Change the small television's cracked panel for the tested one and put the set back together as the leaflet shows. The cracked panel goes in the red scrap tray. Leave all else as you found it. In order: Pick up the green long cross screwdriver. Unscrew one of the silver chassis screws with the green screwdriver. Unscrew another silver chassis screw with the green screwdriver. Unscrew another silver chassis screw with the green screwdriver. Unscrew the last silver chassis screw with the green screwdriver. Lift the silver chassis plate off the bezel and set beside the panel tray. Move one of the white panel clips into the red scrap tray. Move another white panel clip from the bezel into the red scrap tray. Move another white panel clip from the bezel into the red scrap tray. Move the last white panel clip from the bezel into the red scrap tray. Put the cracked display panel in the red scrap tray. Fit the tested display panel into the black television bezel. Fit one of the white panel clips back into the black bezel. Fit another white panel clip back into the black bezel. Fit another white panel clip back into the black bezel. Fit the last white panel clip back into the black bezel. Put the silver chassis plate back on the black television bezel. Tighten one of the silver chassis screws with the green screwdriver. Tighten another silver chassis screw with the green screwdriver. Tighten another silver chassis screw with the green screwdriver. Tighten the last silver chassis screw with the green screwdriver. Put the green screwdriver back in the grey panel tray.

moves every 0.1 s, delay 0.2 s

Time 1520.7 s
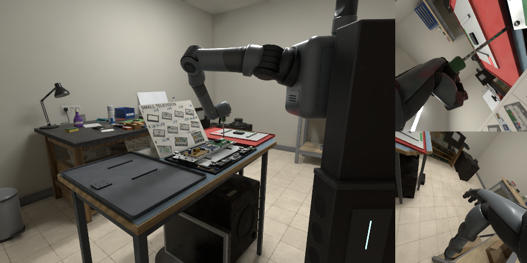C512 R744543535499600501481499598096t517474616i531621614m506622615r480622611e737458432 L526542584444514581417492444000t523465594i525457567m506462567r487467558e495473477

L494499493501481500500
L494499493501481500500e508503514
L495500492500481500500
L496499493500482500500
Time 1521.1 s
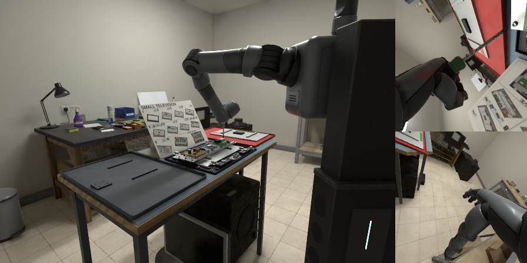C512 R744543535499600501481499598096t517474616i531621614m506622615r480622611e737458432 L523542580423514563436491424000t523465594i525457567m506462567r487467558e497475481

L498499495500489500500
hold
hold
hold
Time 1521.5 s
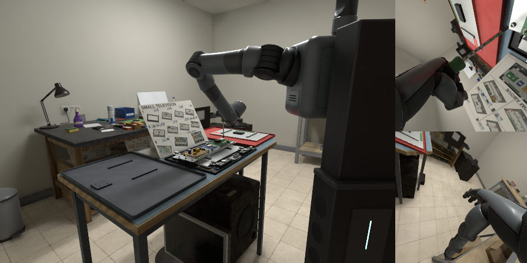C512 R744543536499600501481499598096t517474616i531621614m506622615r480622611e737458432 L521543577412515546452491413000t523465594i525457567m506462567r487467558e500477486

hold
hold
hold
L500499501
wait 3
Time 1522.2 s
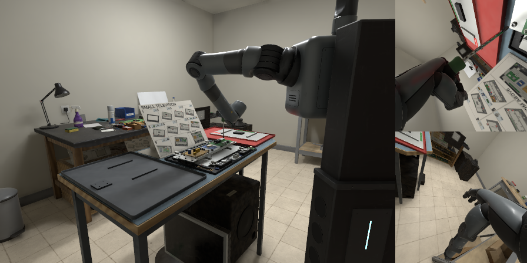C512 R744543535499600501481499598096t517474616i531621614m506622615r480622611e737458432 L521542577412514546453491412000t523465594i525457567m506462567r487467558e500477486

L500500497500492500500
L499500494500484500500
L499500492500481500500
L499499492500481500500
L499500491500481500500
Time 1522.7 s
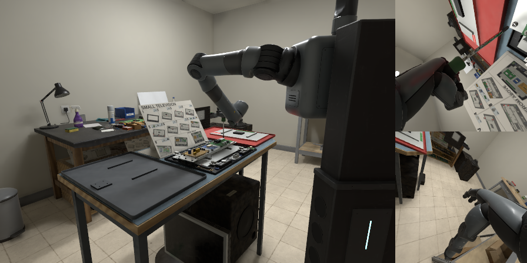C512 R744543535499600501481499598096t517474616i531621614m506622615r480622611e737458432 L520542575408514536463491408000t523465594i525457567m506462567r487467558e502479489

L498500491500481500500e515508516
L499500491500481500500
L499499492500481500500
L499500491499481500500
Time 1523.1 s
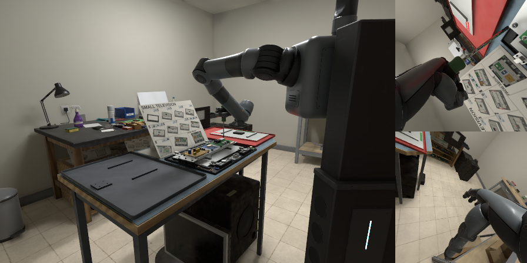C512 R744543535499600501481499598096t517474616i531621614m506622615r480622611e737458432 L519542571401514509490491401000t523465594i525457567m506462567r487467558e507483495

L500500491500481500500
L502500492500482500500
L503501492500482500500e521495516
L504501492500482500500e530474523
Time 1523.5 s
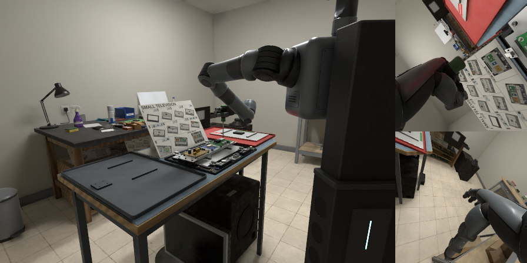C512 R744543535499600501481499598096t517474616i531621614m506622615r480622611e737459432 L519542566403514481518491402000t523465594i525457567m506462567r487467558e513488500

L505499493500481500500e535468523
Re500501499 L505498492500481499500e534475518
L504497493501481499500e531481514
L504498493501481499500e530488512
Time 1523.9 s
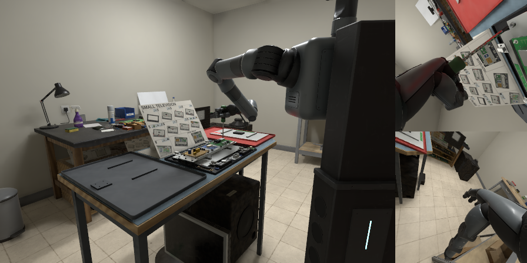C512 R744543535499600500481499598096t517474616i531621614m506622615r480622611e737459432 L521543561412513455544491411000t523465594i525457567m506462567r487467558e525481508

L504499493500482499500e529491510
L505500494500482500500e529495508
L506499495500482500500e527500507
L507499495501482499500e528502507
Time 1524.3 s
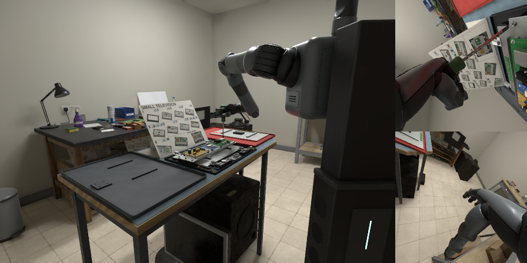C512 R744543535499600501481499598096t517474616i531621614m506622615r480622611e737459432 L524542557428514432568491427000t523465594i525457567m506462567r487467558e538475513

L506501495501482499500e527505505
L506500496500484500500e527507503
L505500497500488500500e523508503
Re500499501 L504501498500491500500e517507501
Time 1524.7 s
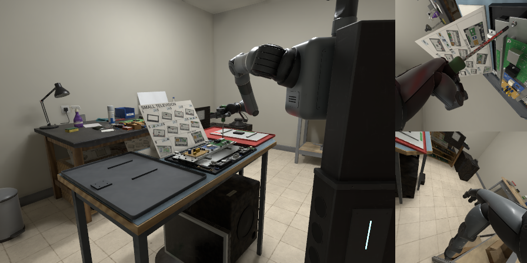C512 R744543535499600501481499598096t517474616i531621614m506622615r480622611e737459432 L527542554450514415585491448000t523465594i525457567m506462567r487467558e550476516

L503500498500493500500e513506500
L502499499501496500500e508502500
hold
hold
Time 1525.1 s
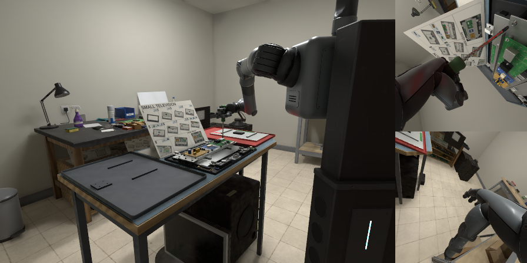C512 R744543536499600501481499598096t517474616i531621614m506622615r480622611e737458432 L530542553463513408592491462000t523465594i525457567m506462567r487467558e558479517

hold
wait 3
L499501499
hold
hold
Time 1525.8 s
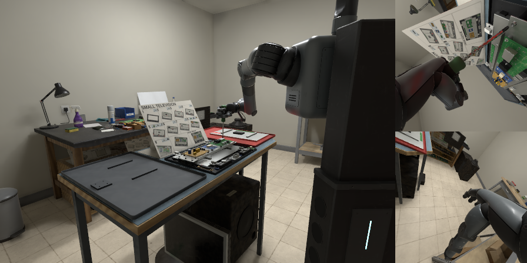C512 R744543536499600501481499598096t517474616i531621614m506622615r480622611e737458432 L530542553464514408593491463000t523465594i525457567m506462567r487467558e559479517

hold
L500500501500500499500
L500502501
L500503500500500499500
L500503500
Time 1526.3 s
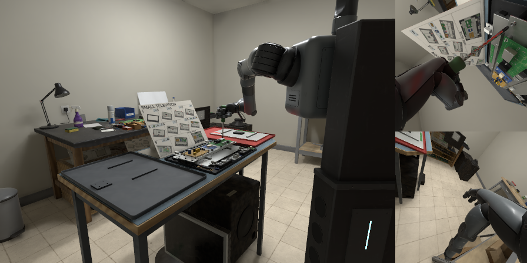C512 R744543535499600501481499598096t517474616i531621614m506622615r480622611e737458432 L530543553465514408593491463000t523465594i525457567m506462567r487467558e559479517

L499503500
L499503500
hold
hold
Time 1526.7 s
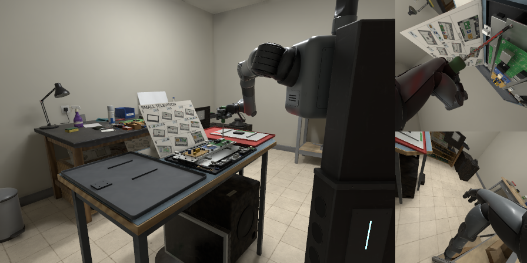C512 R744543535499600501481499598096t517474616i531621614m506622615r480622611e737458432 L530544553465514407592490463000t523465594i525457567m506462567r487467558e559481517

hold
L500501501
L499503501500501500500
L499503500500503500500e494499500
L498504500500505500500e493495500
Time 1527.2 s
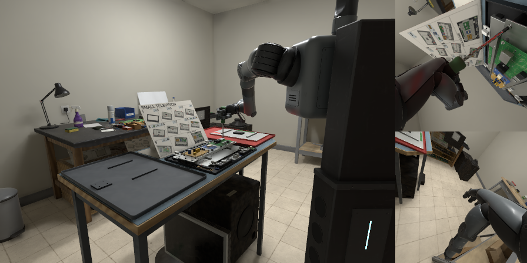C512 R744543535499600501481499598096t517474616i531621614m506622615r480622611e737458432 L530545553465514408592490463000t523465594i525457567m506462567r487467558e559482516

L496504501500507500500e495491500
L495503502499509501500
L496503502499510501500
L495504503499511500500
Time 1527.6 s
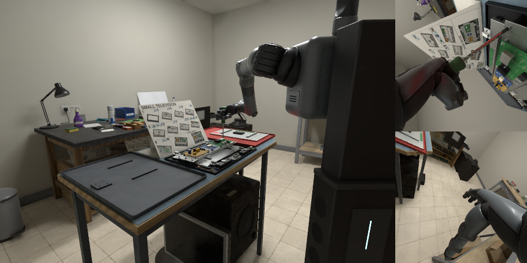C512 R744543535499600501481499598096t517474616i531621614m506622615r480622611e737458432 L529545553458515411589490456000t523465594i525457567m506462567r487467557e557478516

L494504504499515500500m500497497r500494503
L493504505499518501500e489487498
L492504506499519501500e487489498
L493504507499519500500r500494503e487490498
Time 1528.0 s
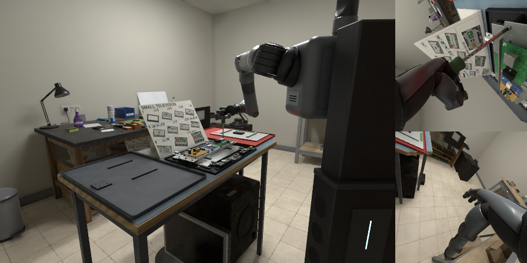C512 R744543535499600501481499598096t517474616i531621614m506622615r480622611e737458432 L526545555442515420580490441000t523465594i525456567m506462567r487467558e555472516

L495504508499519501500m500499494e482494497
L496504509499519501500m500499492r500494503e479497496
L496504508499519500500e480496495
L496504508499519500500e479497494
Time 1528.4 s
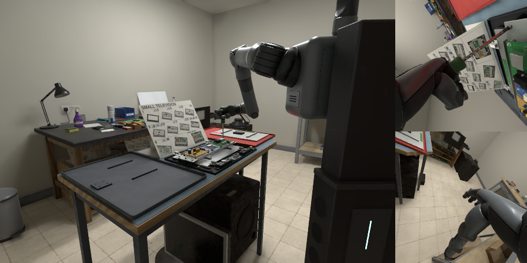C512 R744543535499600501481499598096t517474616i531621614m506622615r480622611e737458432 L522545558422515439560491421000t523465594i525456568m506460568r487464560e548467515

L497504508499519501500m500499496r500498499e476501494
L498504508499519501500m500498495r500497498e474503493
L498504509499519501500m500499494e474505491
L498504509499519500500m500499493e473506489
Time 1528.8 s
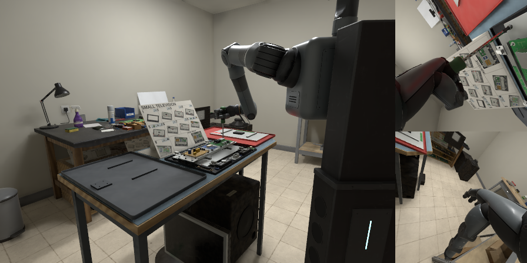C512 R744543535499600501481499598096t517474616i531621614m506622615r480622611e737458432 L520545563408515464535491407000t523465594i525456568m506461568r487464560e538465512

L498504508499519500500m500500492e473506488
L499503508500519501500m500500492r500496500e473507487
L500503509500519501500e473508486
L500503509500519501500e474508484
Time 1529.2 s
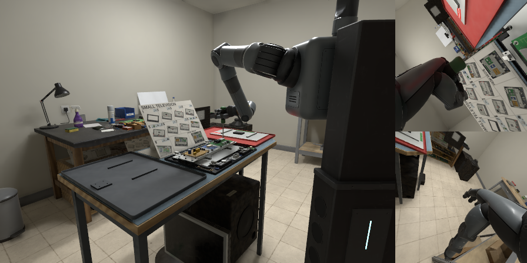C512 R744543535499600501481499598096t517474616i531621614m506622615r480622611e737459432 L519545567402515491508490401000t523465594i525456568m506461567r487465559e526466507

L500503509500520501500e474508482
L502503508500520501500e475509481
L502503507500519501500e476508480
L502503506500518500500e478508480
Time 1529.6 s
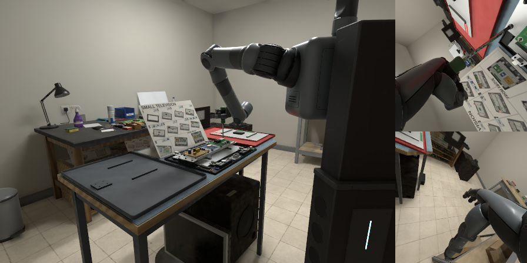C512 R744543535499600501481499598096t517474616i531621614m506622615r480622611e737459432 L519545573403515519480490403000t523465594i525456568m506462567r487465559e514469500

L501503503500512501500e486505487
hold
L500503500
hold
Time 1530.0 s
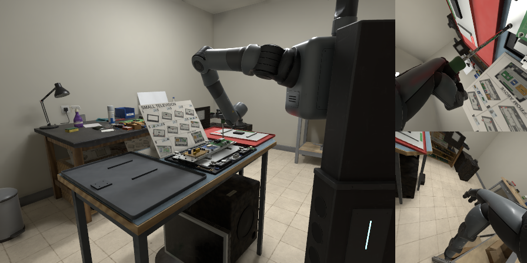C512 R744543535499600501481499598096t517474616i531621614m506622615r480622611e737458432 L520545576410514541457491410000t523465594i525456568m506462567r487464560e506471492

L500503500499502501500
L502503503499508500500e494502493
L504503506500514500500e487504486
L504503506500518501500e486505483
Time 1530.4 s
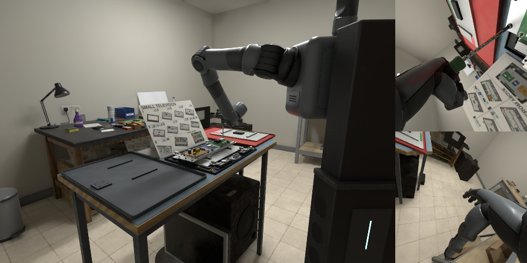C512 R744543535499600501481499598096t517474616i531621614m506622615r480622611e737458432 L520545577411514543456491411000t523465594i525456568m506462567r487464560e505471492

L504503505500519501500e486503482
L505503505500519500500
L505503505500519500500
L506504505500519501500
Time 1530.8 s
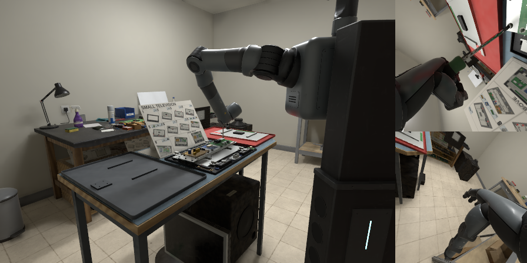C512 R744543535499600501481499598096t517474616i531621614m506622615r480622611e737459432 L522545580423514562436491424000t523465594i525456568m506462567r487464560e500473485

L506504504500519501500
L506504503499518500500
L507504503499518500500
L507504503500519501500
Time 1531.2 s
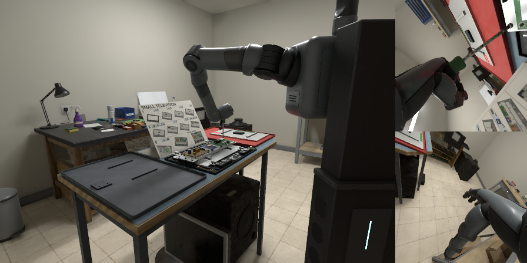C512 R744543535499600501481499598096t517474616i531621614m506622615r480622611e737458432 L526545583443513581418491444000t523465594i525456568m506462567r487464560e497472481

L506505502500518501500
L504505500499511500500
hold
L499505499500501501500
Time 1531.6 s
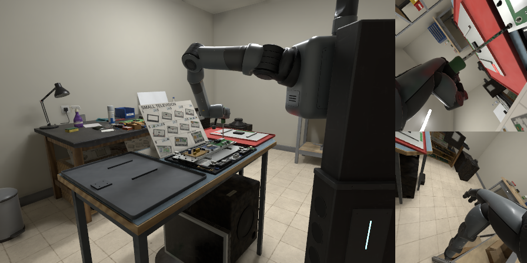C512 R744543535499600501481499598096t517474616i531621614m506622615r480622611e737458432 L530545586466513593406491467000t523465594i525456568m506462567r487464560e496470479

hold
L500505499500501501500
L502504500500506500500
L504504500500512500500
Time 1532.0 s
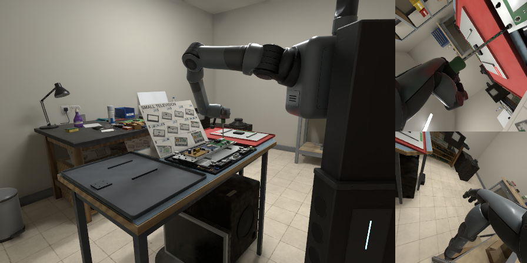C512 R744543535499600501481499598096t517474616i531621614m506622615r480622611e737458432 L531545586469514594405490471000t523465594i525456568m506462567r487464560e496470479

L506504500500516501500
L507504500500518501500
L508504499500520501500
L509503499500520500500e507501511
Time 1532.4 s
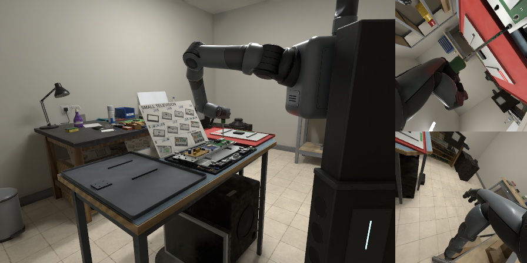C512 R744543535499600501481499598096t517474616i531621614m506622615r480622611e737458432 L533545586484514598402490485000t523465594i525456568m506462567r487464560e498469481

L508503499500520500500e506505510
L508503498500520501500e508505512
L509503497500520501500
L509503497500519501500
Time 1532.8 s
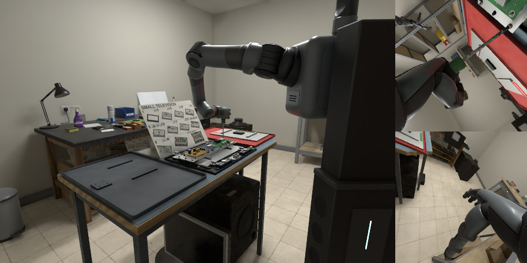C512 R744543535499600501481499598096t517474616i531621614m506622615r480622611e737458432 L538545586513513598402491514000t523465594i525456568m506463567r487464560e501468485

L507503497500517500500
L505503497500515500500
L502503498500509500500
L500503499
